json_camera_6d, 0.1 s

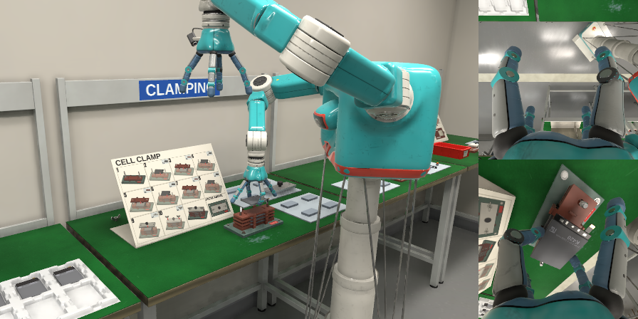R 55 141 1465, -3 97 26, 46 24 -85, 58, tips 0 -36 123, 86 0 117, 0 36 123, -88 0 115. L -52 -156 897, -2 97 25, 7 -25 97, 126, tips 0 73 123, 73 0 123, 0 -73 123, -73 0 123. Base. Camera 614, 2 -97 -25
{"right": {"position": [0.055, 0.141, 1.465], "rotation": [0.886, -0.098, 0.454, 0.464, 0.239, -0.853], "gripper": 0.058, "thumb": [0.000, -0.036, 0.123], "index": [0.086, 0.000, 0.117], "middle": [0.000, 0.036, 0.123], "ring": [-0.088, 0.000, 0.115]}, "left": {"position": [-0.052, -0.156, 0.897], "rotation": [-0.997, -0.034, 0.064, 0.070, -0.251, 0.965], "gripper": 0.126, "thumb": [0.000, 0.073, 0.123], "index": [0.073, 0.000, 0.123], "middle": [0.000, -0.073, 0.123], "ring": [-0.073, 0.000, 0.123]}, "base": [0.000, 0.000, 0.000]}

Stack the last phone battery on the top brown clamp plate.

{"right": {"position": [0.055, 0.145, 1.467], "rotation": [0.885, -0.098, 0.454, 0.464, 0.240, -0.853], "gripper": 0.043, "thumb": [0.000, -0.031, 0.122], "index": [0.086, 0.000, 0.117], "middle": [0.000, 0.029, 0.122], "ring": [-0.088, 0.000, 0.115]}, "left": {"position": [-0.052, -0.156, 0.897], "rotation": [-0.997, -0.036, 0.064, 0.071, -0.252, 0.965], "gripper": 0.126, "thumb": [0.000, 0.073, 0.123], "index": [0.073, 0.000, 0.123], "middle": [0.000, -0.073, 0.123], "ring": [-0.073, 0.000, 0.123]}, "base": [0.000, 0.000, 0.000]}
